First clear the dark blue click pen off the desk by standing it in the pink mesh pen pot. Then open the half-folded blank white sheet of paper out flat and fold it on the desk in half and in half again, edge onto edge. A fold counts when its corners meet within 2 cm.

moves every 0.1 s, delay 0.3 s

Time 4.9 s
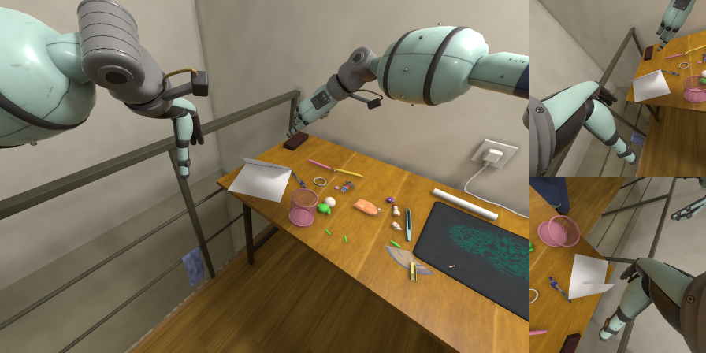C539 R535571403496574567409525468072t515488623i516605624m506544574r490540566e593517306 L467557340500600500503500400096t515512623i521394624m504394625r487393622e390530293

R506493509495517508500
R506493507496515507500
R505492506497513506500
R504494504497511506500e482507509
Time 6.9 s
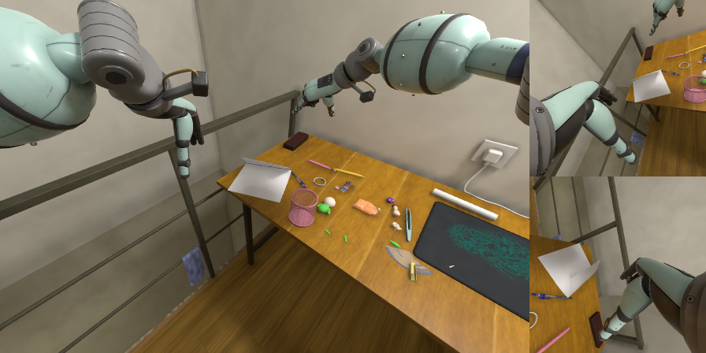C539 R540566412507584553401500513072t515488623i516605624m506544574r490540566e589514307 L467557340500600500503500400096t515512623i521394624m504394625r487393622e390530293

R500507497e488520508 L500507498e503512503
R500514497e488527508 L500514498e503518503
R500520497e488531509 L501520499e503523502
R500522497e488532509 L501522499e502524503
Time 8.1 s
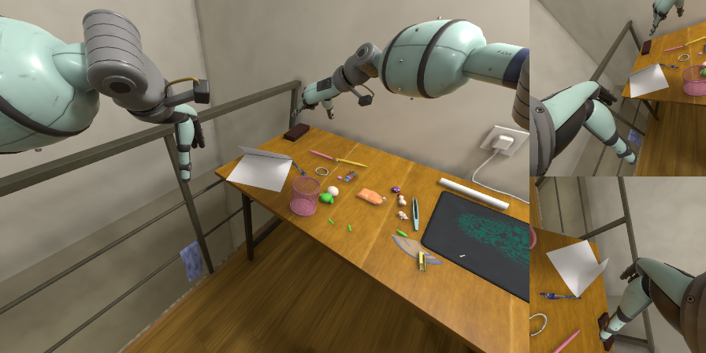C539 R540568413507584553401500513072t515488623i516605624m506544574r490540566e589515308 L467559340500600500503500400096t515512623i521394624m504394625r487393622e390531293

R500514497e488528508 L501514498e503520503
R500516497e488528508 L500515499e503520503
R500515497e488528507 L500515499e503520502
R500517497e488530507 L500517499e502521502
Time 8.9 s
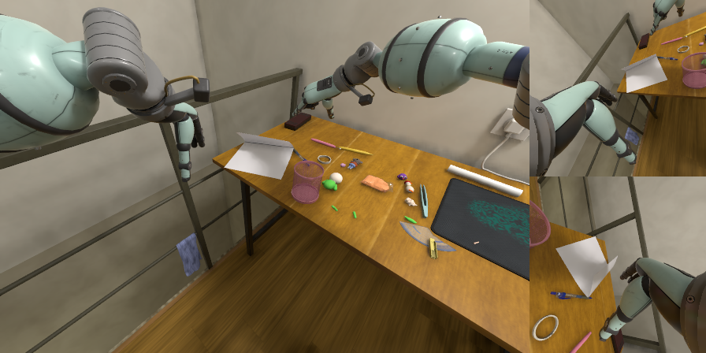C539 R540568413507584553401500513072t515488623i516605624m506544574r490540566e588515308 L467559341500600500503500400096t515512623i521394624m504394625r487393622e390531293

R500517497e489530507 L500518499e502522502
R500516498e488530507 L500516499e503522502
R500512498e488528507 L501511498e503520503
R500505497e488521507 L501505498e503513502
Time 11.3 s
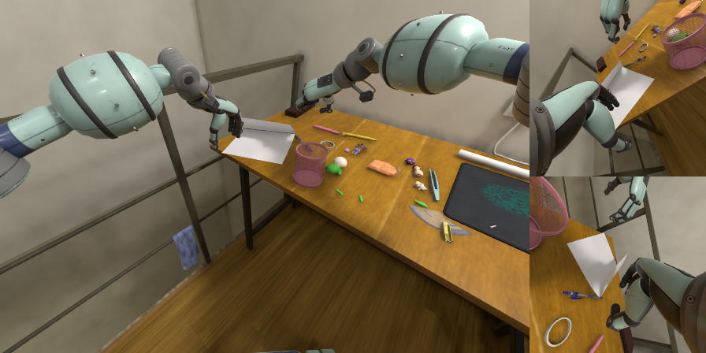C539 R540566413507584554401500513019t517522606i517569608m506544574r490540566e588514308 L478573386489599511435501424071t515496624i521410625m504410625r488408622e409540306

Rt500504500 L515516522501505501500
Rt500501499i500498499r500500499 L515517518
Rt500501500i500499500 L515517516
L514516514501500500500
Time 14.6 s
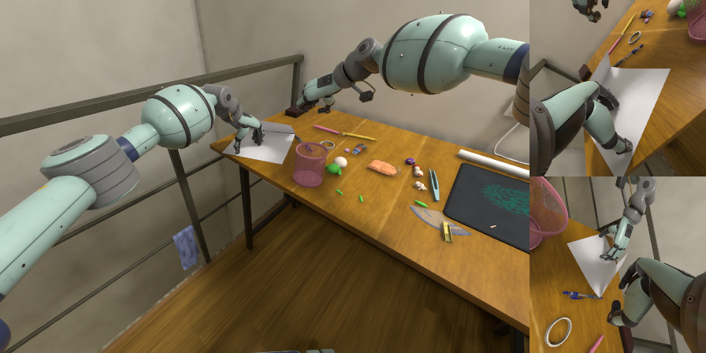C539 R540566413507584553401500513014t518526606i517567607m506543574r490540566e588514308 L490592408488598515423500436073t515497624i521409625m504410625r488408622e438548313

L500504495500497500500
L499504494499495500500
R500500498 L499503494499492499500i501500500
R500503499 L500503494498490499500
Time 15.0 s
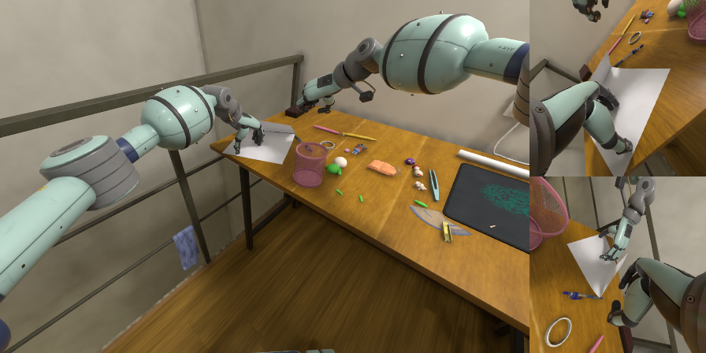C539 R540566413507584554401500513014t518526606i517567607m506543574r490540566e588514308 L490592409489598515424502435072t515497624i521410625m504410625r488408622e437549313

R499506499 L500503494498488499500
R498509500 L500503494498488499500
R498511500 L499503494498488499500t503501501i500502501
R498512501 L499503494498488499500
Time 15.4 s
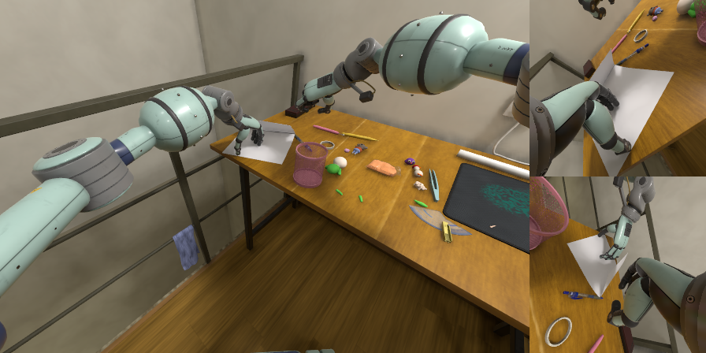C539 R540567413507584553401500513014t518526606i517567607m506543574r490540566e588515308 L490593407489599513432502427073t513497624i522408625m504410625r488408622e435549313

R498513501 L499503494499488499500i499503501
R498513501 L499503494499488498500t503501500i499501500r500501500
R499512501 L499504494498488498500t502496500i499502500m500501500r500504500
R499512500 L500504494498489498500t502491500i499504500m500503500r500505500
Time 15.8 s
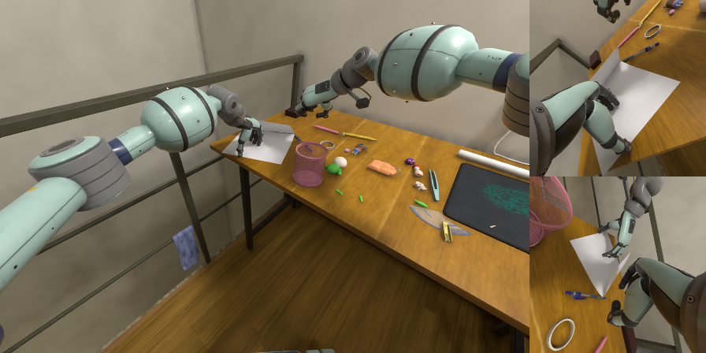C539 R539571414507584553401500513014t518526606i517567607m506543574r490540566e587518310 L491593406490599509445502417074t514498625i522407626m504410625r488408622e434549313

R499512500 L501503495499489499500t502488501i499506501m500504500
R498512501 L500503495499491499500t503491500i500506500r500503500
R498512501 L500504496499494499500t503495500m500502500r500503500
R498509500 L499504497t503499500r500503500
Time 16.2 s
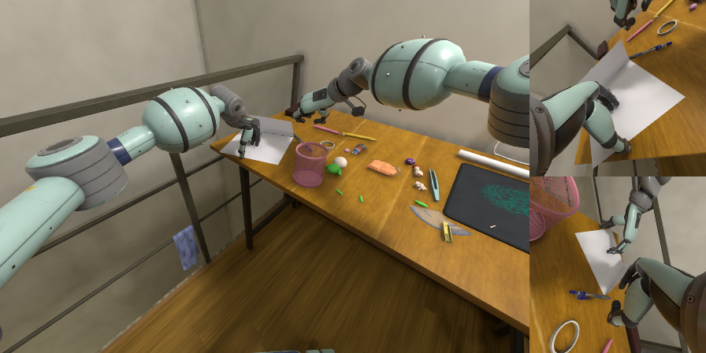C539 R539577416507584553401500513014t518526606i517567607m506543574r490540566e586522311 L491593405491599506459502409070t512495624i521409626m504411625r488412622e434548313

R499506498 L499504497500498500500i500503500m500503500r500505500
R500502498
hold
Lt502502500r500502500
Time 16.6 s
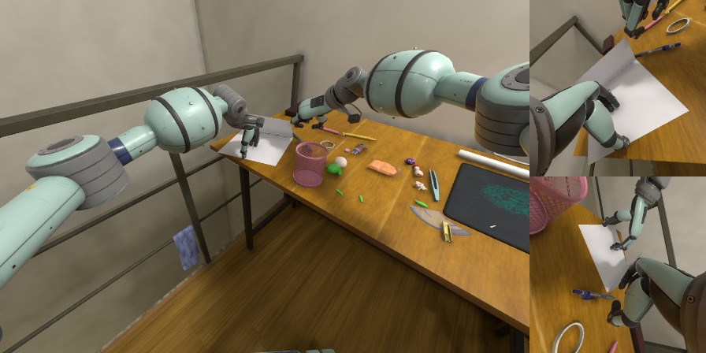C539 R538581417507584553401500513014t518526606i517567607m506543574r490540566e584525312 L491593404492600504465501406062t512490624i521412625m504414625r488416622e434548313

hold
hold
Lt503501500
L500503497
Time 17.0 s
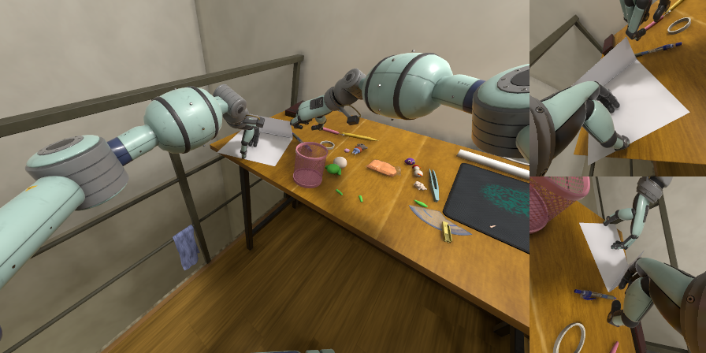C539 R538582417507584553401500513014t518526606i517567607m506543574r490540566e584525312 L491593404492600505466501406060t512490624i521413625m504416625r488420622e434548313

L500501497i500502500r500498500
L500498497m500499500r500496500
L500494498499500500500i500503500r500495500
L500490499499502500500
L500488502499505499500
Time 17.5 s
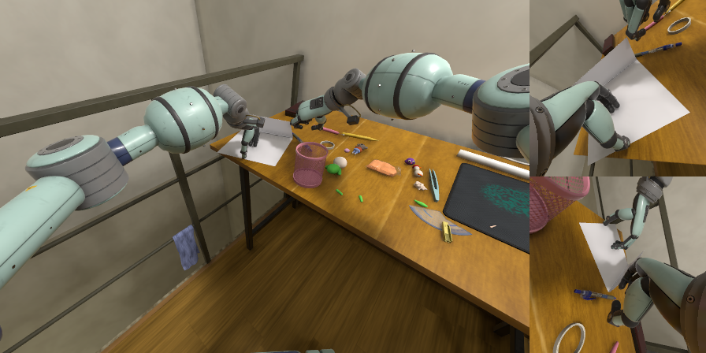C539 R538582417507584553401500513014t518526606i517567607m506543574r490540566e584525312 L491592404492600504466501406061t514490624i521413625m504416625r488419622e434548313

L500491505498507497500
L500495508497510495500
L499499507497511495500
L499503504498509496500
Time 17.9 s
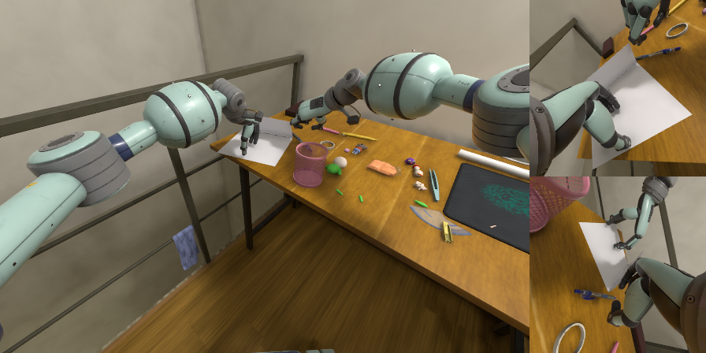C539 R538582417507584553401500513014t518526606i517567607m506543574r490540566e584525312 L491589406494600502460500408060t515491624i521416625m504415625r488415622e437546313

L500506500499506498500
L500509496
L500509494
L498506494
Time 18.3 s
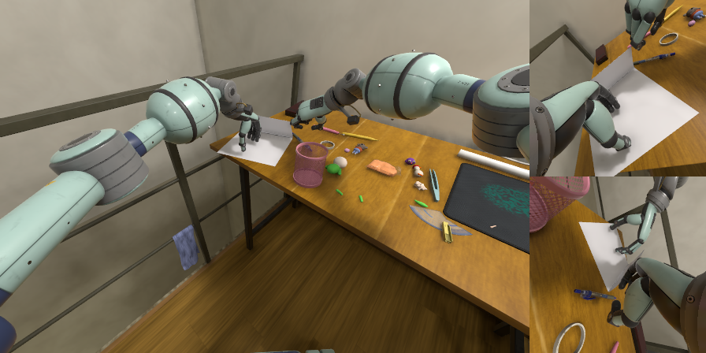C539 R538582417507584553401500513014t518526606i517567607m506543574r490540566e584525312 L491590409499600499449499414060t515491624i521416625m504415625r488415622e444546314

L498504494
L497504493500499500500
L495504493499497500500
L492504493499496500500
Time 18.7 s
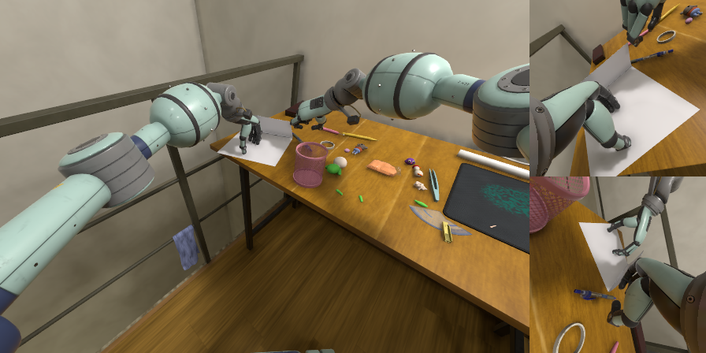C539 R538582417507584554401500513014t518526606i517567607m506543574r490540566e584525312 L492592410500600500448500415060t515491624i521416625m504416625r488415622e444548314

L490504493499494501500
L491504493499492501500m499500501
L494504493499491501500e505498501
L496504493499489501500m499501501e506497501
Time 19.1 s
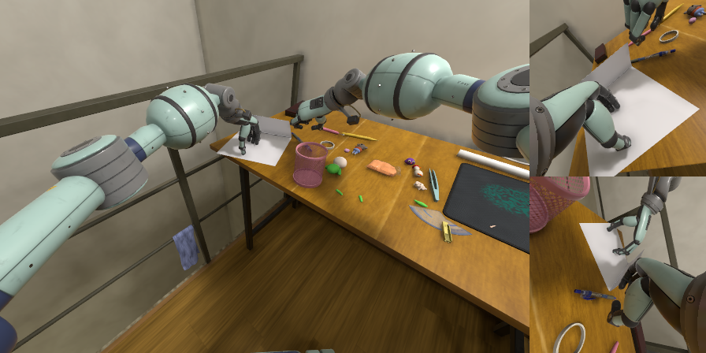C539 R538582417507584554401500513014t518526606i517567607m506543574r490540566e584525312 L490593409500600500452501412061t515491624i521415625m504415625r488415622e440549314

L497504493499487501500e509499502
L499504493498486501500e514502501
L499504493498486501500m499502501
L500504493499486501500
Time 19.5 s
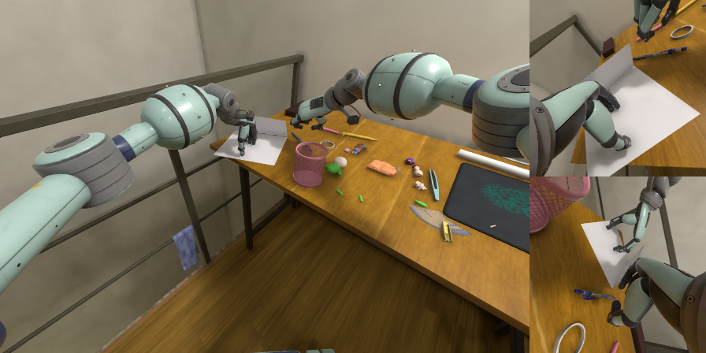C539 R538582417507584554401500513014t518526606i517567607m506543574r490540566e584525312 L489592408500600501465501406061t515491624i521415625m504414625r488415622e436547313

L500504493499486501500m500503501
L500504493498486500500
L501504493498486500500
L501504493499486500500m500504500
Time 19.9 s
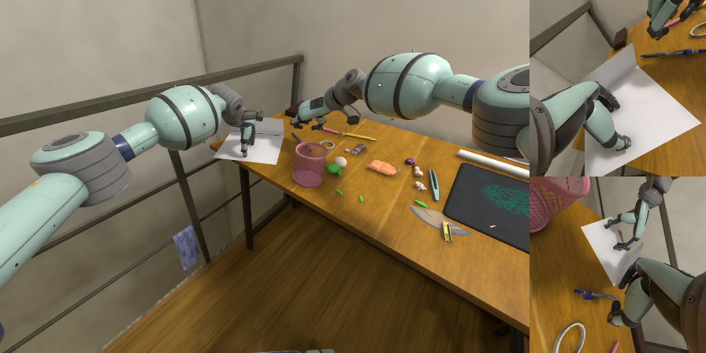C539 R538582417507584554401500513014t518526606i517567607m506543574r490540566e584525312 L490593407500600501484501401061t515491624i521416625m504414625r488415622e436547313

L501504493499487501500
L500504494498487500500
L501504494498488500500
L500504494499491500500
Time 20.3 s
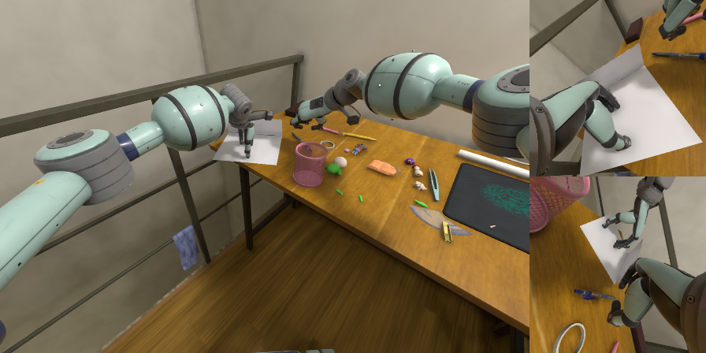C539 R538582417507584553401500513014t518526606i517567607m506543574r490540566e584525312 L490593405500600501502501400060t515491624i521416625m504415625r488415622e438546314

L500504495499494500500
hold
hold
hold
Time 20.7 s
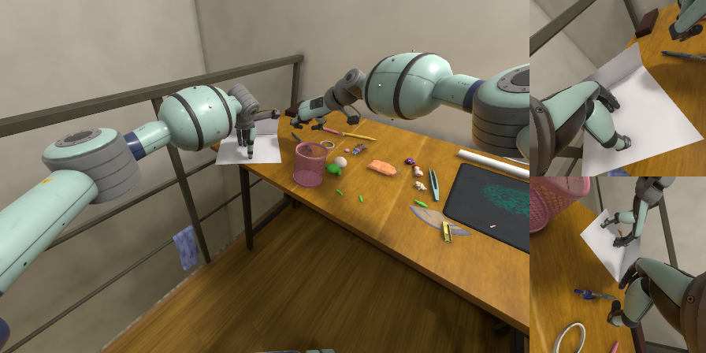C539 R538582417507584554401500513014t518526606i517567607m506543574r490540566e584525312 L491593405500600501515501401060t515491624i521416625m504416625r488415622e441546314

Lm499502501
hold
R499502498501501499500
R499505500
R498508502502501500500
R497511503502501500500
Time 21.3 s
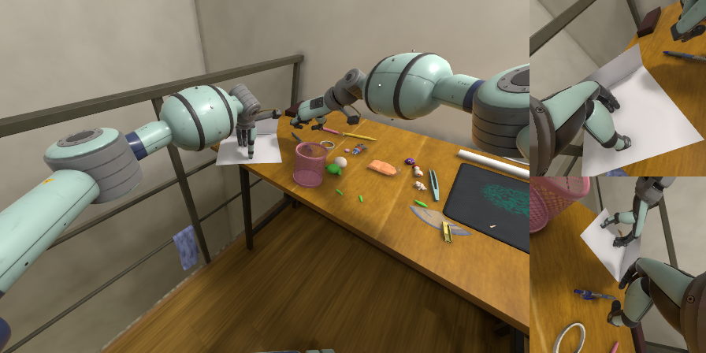C539 R538582417507584554401500513014t518526606i517567607m506543574r490540566e584525312 L491593405500600501515501401060t515491624i521416625m504416625r488415622e441546314

R497514504 L499504496m500501501
R497514504502501499500
R498513501
R499511499
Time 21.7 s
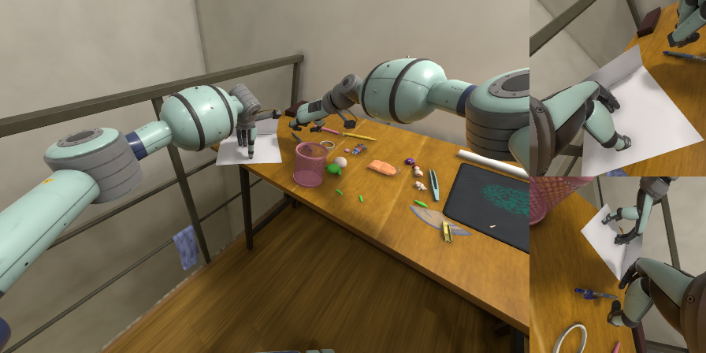C539 R537586419508583555401500515014t518526606i517567607m506543574r490540566e582529314 L491593405500600501515501401060t515491624i521416625m503416625r488415622e441546314

R500510498
R499510497 Lm500501500
R499507497
R500504497
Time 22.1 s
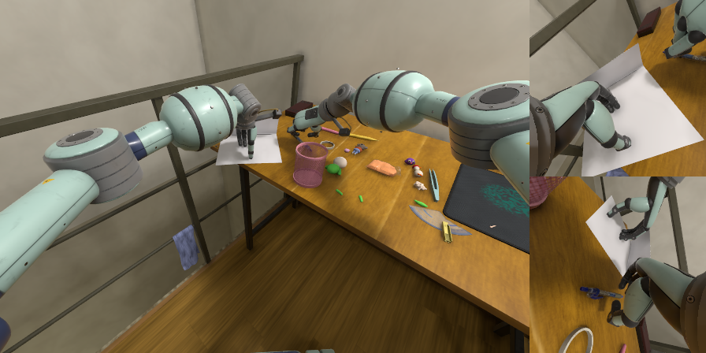C539 R537591421509582556401500516014t518526606i517567607m506543574r490540566e580532315 L491593404500600501515501401060t515491624i521416625m504416625r488415622e441546314

hold
R500500496 Lm500500501
hold
hold
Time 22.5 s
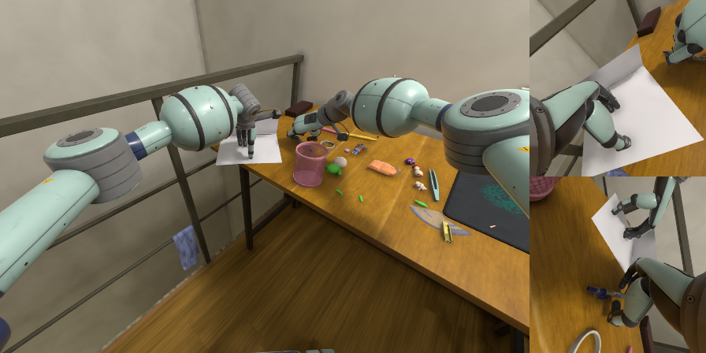C539 R537594421509582556401500516014t518526606i517567607m506543574r490540566e580534315 L491593404500600501515500401060t515491624i521416625m504416625r488415622e441546314

hold
R500501497
R500502497
R500504496
R500503497
R500504497
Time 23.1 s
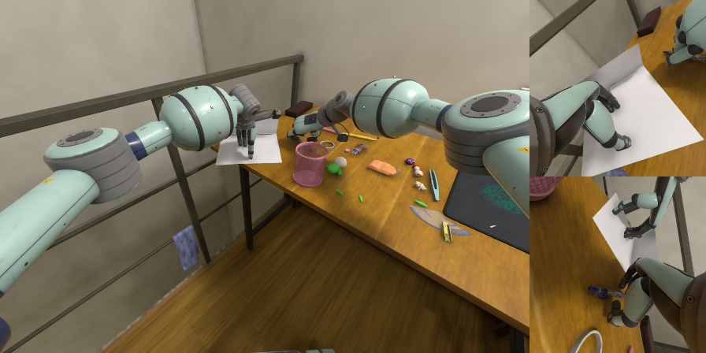C539 R537595421509582556401500516014t518526606i517567607m506543574r490540566e580534315 L491593404500600501515501401060t515491624i521416625m504416625r488415622e441546314

R499504497
R500504496
R500504496
R500499497 L500500498500500500500
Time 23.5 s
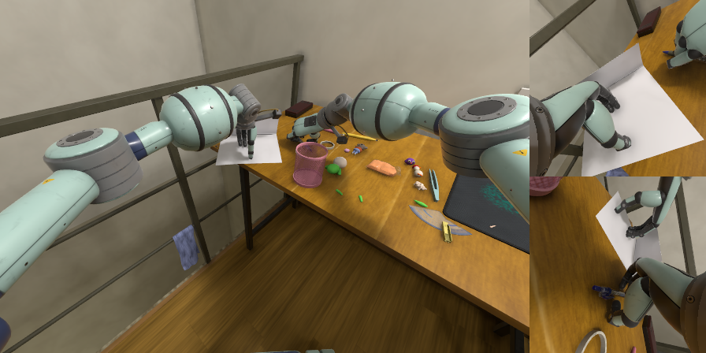C539 R537597421509582556401500516014t518526606i517567607m506543574r490540566e580536315 L491593404500600501515501401060t515491624i521416625m504416625r488415622e441546314

Ri500500501
L499500498
hold
R500499495
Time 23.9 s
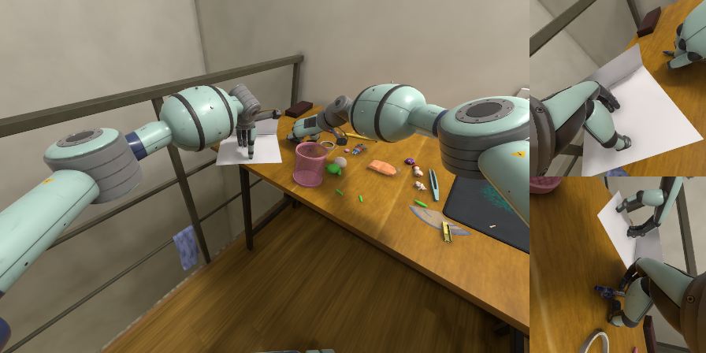C539 R537597421509582556401500516014t517526606i517568607m506543574r490540566e580536315 L491593405500600501515501401060t515491624i521416625m504416626r488415622e441546314

hold
Rt500502500i500498500 Lm500499500
Rt500505500i500495500
hold
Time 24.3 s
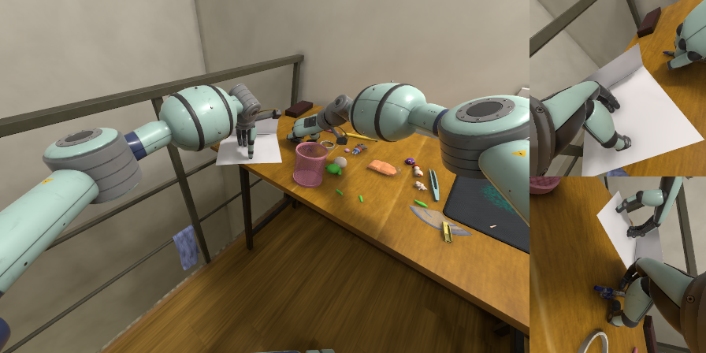C539 R537597421509582556401500516014t517526606i517567608m506543574r490540566e580535315 L491593404500600501515501401060t515491624i521416625m504416626r488415622e441546314

Ri501495500
Rt500502500i501495500
Ri501495500 Lm499499500
Rt500502500i500495500
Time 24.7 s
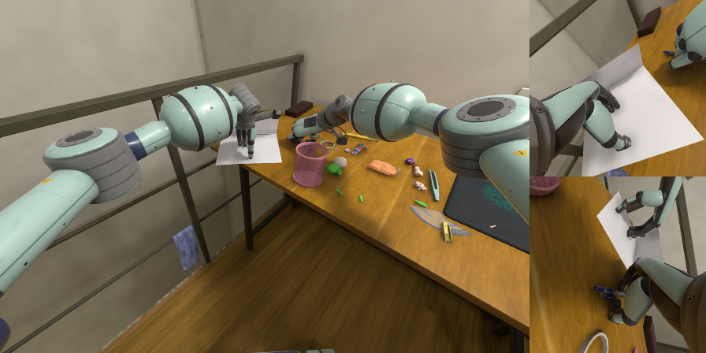C539 R536597421509582556401500516008t517530606i518563608m506543574r490540566e580535315 L491593404500600501515501401060t515491624i521416625m504416625r488415622e441546314

Rt500499500i499500500
Rt500501499i500499499m500500499r500500499
Rt501503498i501497498m500500497r500500497
hold
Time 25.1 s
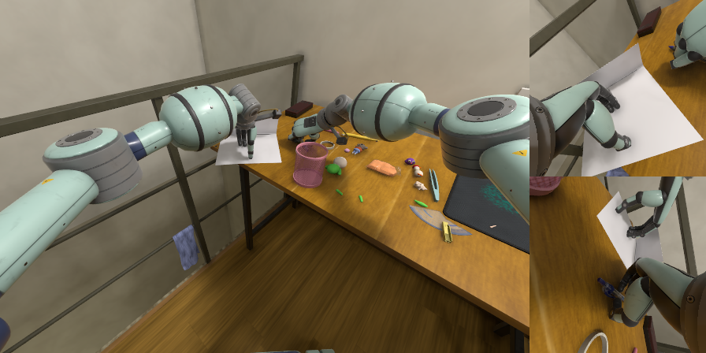C539 R536597421509582556401500516005t517531607i518560608m506543574r490540566e580535315 L491593404500600501515501401060t515491624i521416625m504415625r488415622e441546314

Ri501496499m500500497r500500497 Lm500499500
Rt500502500i500497500m500500497r500500497
Rm500500497
Rt500502500i500497499m500500497r500500497
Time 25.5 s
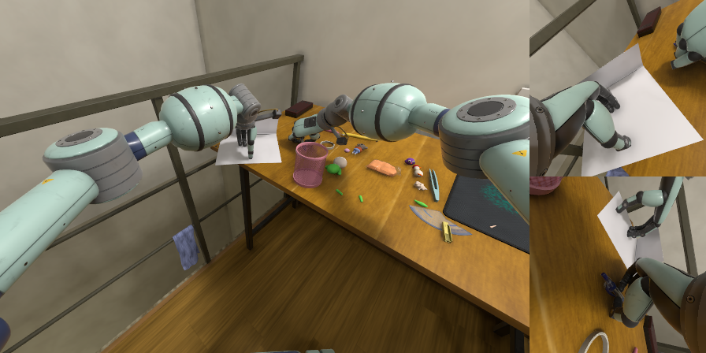C539 R537597421509582556401500516002t518533605i519558607m506543571r490540563e580535315 L491593404500600501515501401060t515491624i521416625m504415625r488415622e441546314

Rt501503499i501496499m500500497r500501497 Lm501500500
Rm500500497
R500498496 Lt499500500
Rt501503499m500501498r500501499
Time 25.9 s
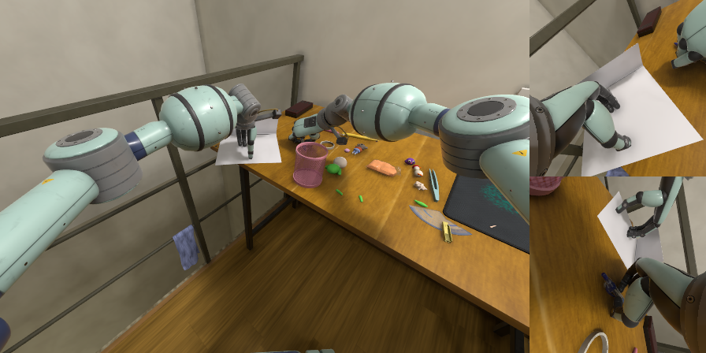C539 R537597421509582556401500516001t517534606i519558607m506544567r490540559e580535315 L491593404500600501515501401060t515491624i521416625m504415625r488415622e441546314

R500497497
R500495497t500501500i500497499m500501500
R500492497m500500502r500500501
R500489497r500500502
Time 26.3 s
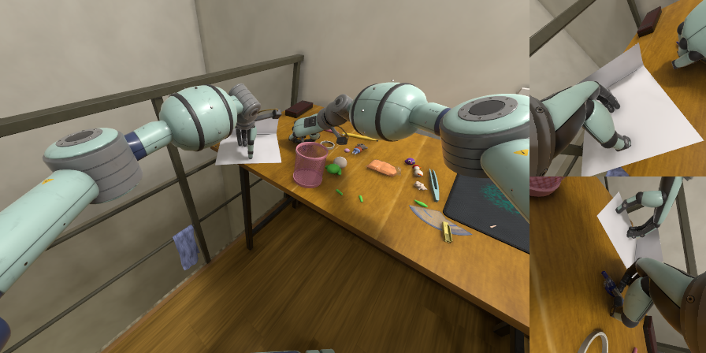C539 R537597421509582556401501516001t518534606i519557608m506544565r490542558e580535315 L491593404500600501516501401060t515491624i521416625m504415625r488415622e441546314

R500489496m500499502 Lm500500501
R500489496
R501488495500500500500
R502484494499500501500
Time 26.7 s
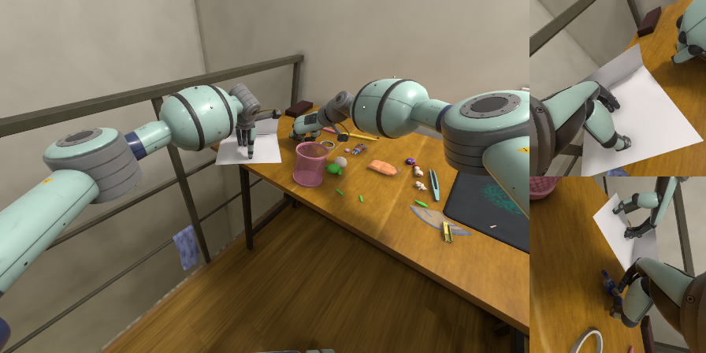C539 R537594421509582556401500516001t518534606i519557608m506544567r490542559e580533315 L491593404500600501516501401060t515491624i521416625m504415625r488415622e441546314

R503480492498500501500
R504477490497500501500
R505476489496500500500 Lm499500500
R505477490496500500500
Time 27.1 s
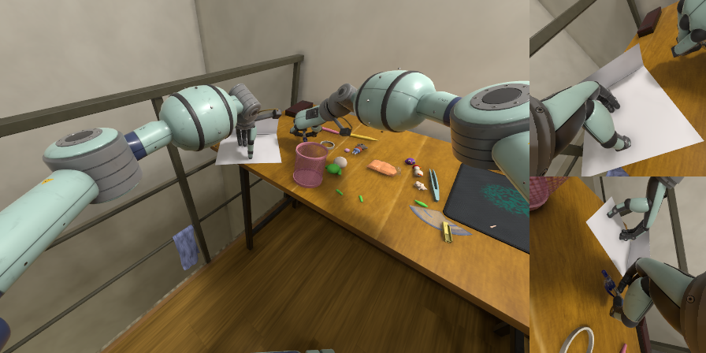C539 R537588420508583555401500516001t518534606i519557608m506544567r490542560e582530314 L491593404500600501515501401060t515491624i521416625m504416626r488415622e441545314

R504479491497500500500
R503485493498500500500
R502490494
R501495495499500500500
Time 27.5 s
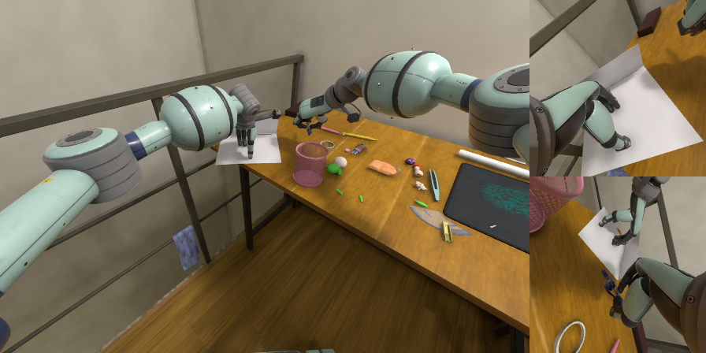C539 R539579417508586551401500515001t518534606i519557608m506544567r490542560e584524312 L491593404500600501515501401060t515491624i521416625m504416625r488415622e441545314

hold
Lm501499500
hold
hold
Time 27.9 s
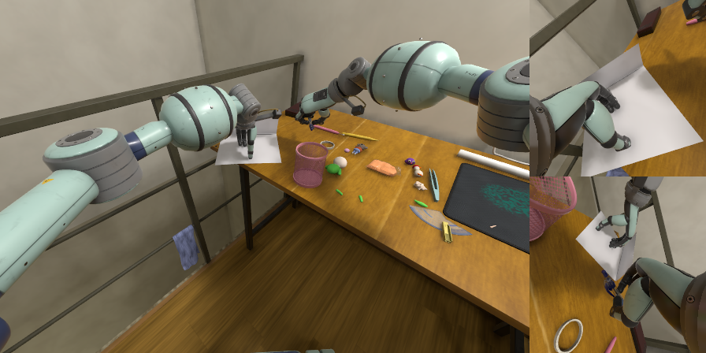C539 R540577416508587549401500515001t518534606i519557608m506544567r490542560e584522312 L491593404500600501515501401060t515491624i521416625m503416625r488415622e441546314

R500496493498501501500
R501491488495501501500 Lt501500500
R501483481491500501500
R501478474487500502500
R501474470484501503500
R502472468482501503500
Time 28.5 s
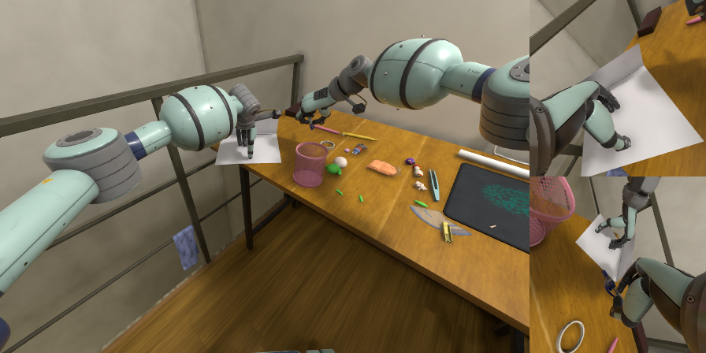C539 R540575413507589545401500516001t518534606i519557608m506544567r490542560e585520311 L491593404500600501516501401060t515491624i521416625m504415625r488415622e441546314

R502472468482501503500
R501473468482501502500t500503500i501496498
R500477468482501503500
R498481468483500503500t500504499i501495497m500501499r500500499 Lm499500500
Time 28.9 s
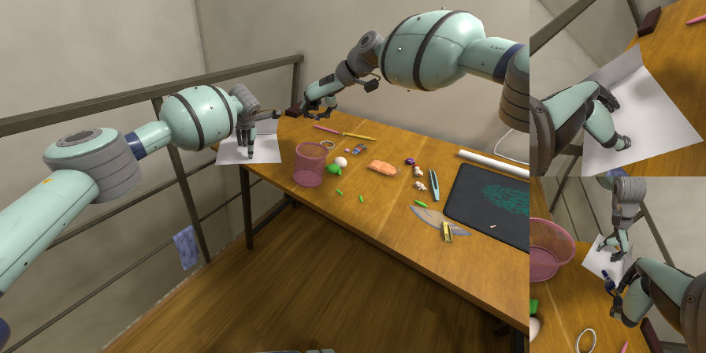C539 R540565401504597524401499517001t518534606i519557608m506544567r490542560e585513308 L491593404500600501516501401060t515491624i521416625m504415625r488415622e441546314

R496488469483500503500m500501498
R494492470483501503500r500500498
R493494470482501503500 Lm500500501
R493495471482501503500t500502499i500496498
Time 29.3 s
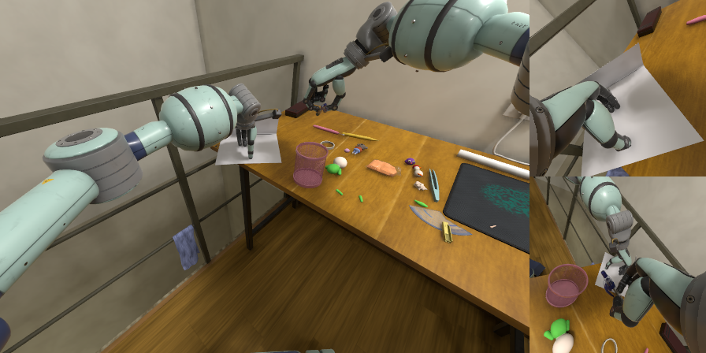C539 R540556389499600500402500517001t518534607i519556608m506544567r490542559e585510307 L491593404500600501515501401060t515491624i521416625m504415625r488415622e441546314

R492496471483501503500i500497498m500500501r500500501
R492496471483501503500m500499502r500500502
R493495472484501503500
R493496474485501503500
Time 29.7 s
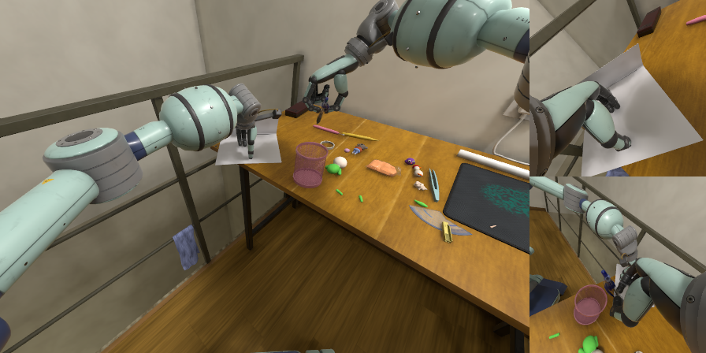C539 R537553377495597475402500519001t518534607i519556608m506545565r490542558e586510307 L491593404500600501515501401060t515491624i521416625m504415626r488415622e441545314

R495497479488501502500
R497498486492501501500e489508507
R498499492e488507507 Lm501500500
R499499496499500500500e486508508
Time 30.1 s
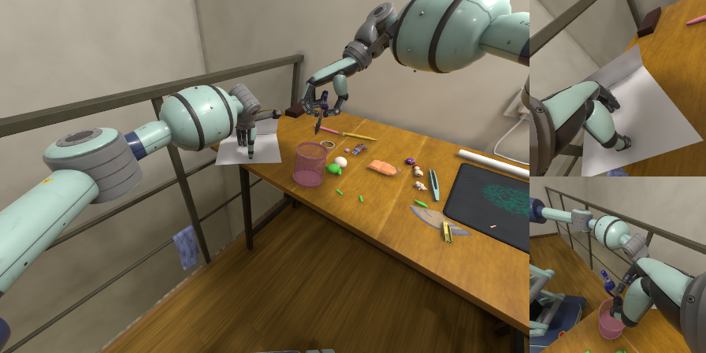C539 R533551366490588454402500520001t518534607i519556608m506543567r490542560e588511306 L491593404500600501515501401060t515491624i521416625m504416626r488415622e441545314

hold
Lm500499500
hold
hold
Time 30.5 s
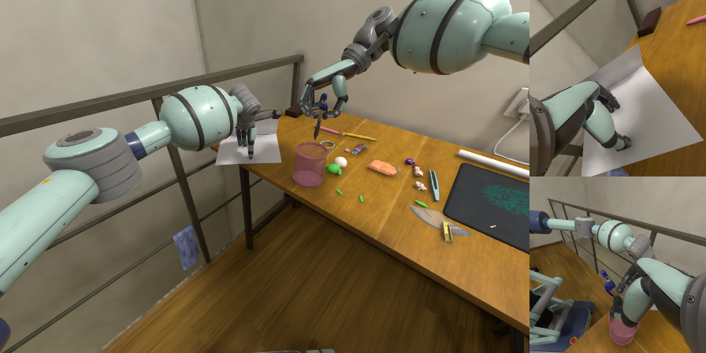C539 R533551363490586450402500521001t518534607i519556608m506543567r490542560e588510306 L491593404500600501515501401060t515491624i521416625m504416625r488415622e441546314

hold
R500501497
hold
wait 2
R500503498
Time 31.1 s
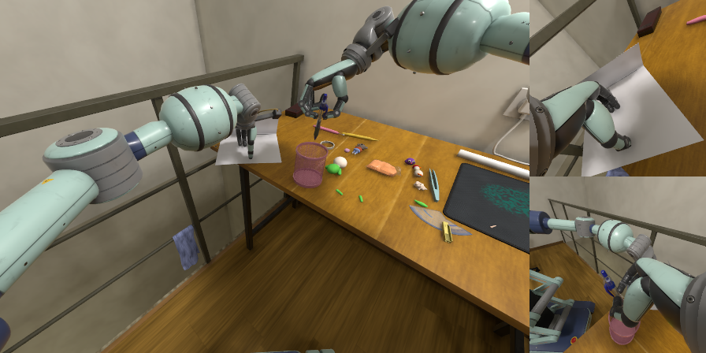C539 R533551363490586450402500521001t518534607i519556608m506543567r490542560e588510306 L491593404500600501516501401060t515491624i521416625m504415625r488415622e441546314

R500508498
R500515498
R500520498
R500523498
R501522498
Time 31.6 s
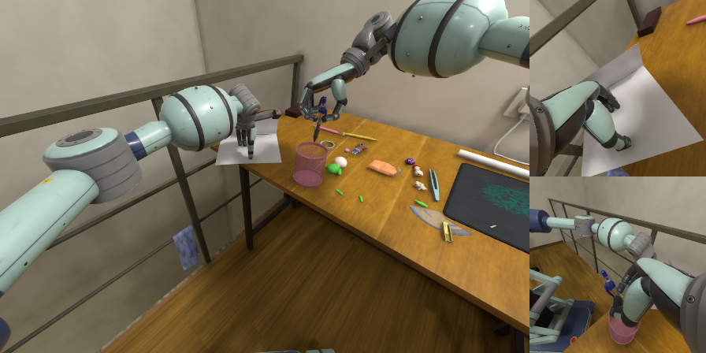C539 R532554363490586450402500521001t518534607i519556608m506543567r490542560e589511306 L491593404500600501515501401060t515491624i521416625m504415625r488415622e441546314

R501519498
R500516497
R499515497
R500514498
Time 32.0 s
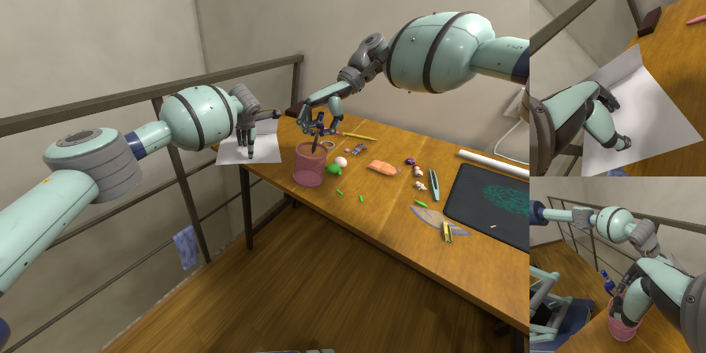C539 R533563363490586450402500521001t518534607i519556608m506543567r490542560e590515307 L491593404500600501516501401060t515491624i521416625m504415625r488415622e441546314

R500510498
R500506498 Lm499500500
R500503498
hold
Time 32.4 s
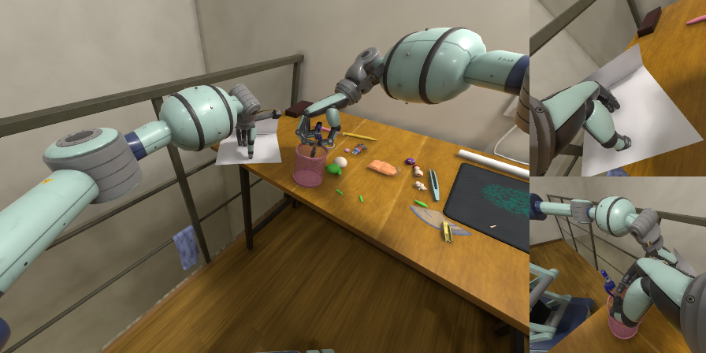C539 R532569363490586450402500521001t518534607i519556608m506543567r490542560e591517308 L491593404500600501516501401060t515491624i521416625m504415625r488415622e441546314

hold
hold
Lt499500500
Lm501500500
R500498497
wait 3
